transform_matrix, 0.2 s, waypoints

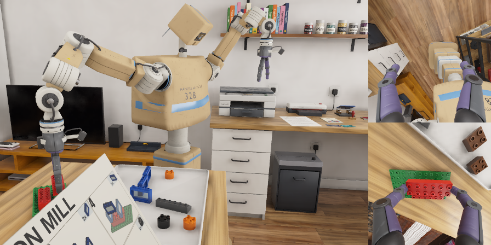R 33 -717 69, 0 1 -100, 82 -57 0, 89, tips 0 -54 146, 0 51 147. L 343 222 306, 0 0 -100, 0 -100 0, 126, tips 0 75 146, 0 -74 147. Base. Camera 731 -1225 437, -48 84 -24, 87 50 1
right matrix: 0.567 0.823 0.002 0.033 0.823 -0.567 0.006 -0.717 0.006 -0.002 -1.000 0.069; gripper: 0.089; thumb: 0.000 -0.054 0.146; index: 0.000 0.051 0.147
left matrix: 1.000 0.000 -0.002 0.343 0.000 -1.000 -0.001 0.222 -0.002 0.001 -1.000 0.306; gripper: 0.126; thumb: 0.000 0.075 0.146; index: 0.000 -0.074 0.147
base: 0.000 0.000 0.000

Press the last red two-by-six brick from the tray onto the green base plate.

right matrix: 0.567 0.824 -0.003 0.029 0.824 -0.567 0.008 -0.718 0.005 -0.007 -1.000 0.060; gripper: 0.074; thumb: 0.000 -0.025 0.143; index: 0.000 0.010 0.140
left matrix: 1.000 0.000 -0.001 0.343 0.000 -1.000 -0.001 0.222 -0.001 0.001 -1.000 0.306
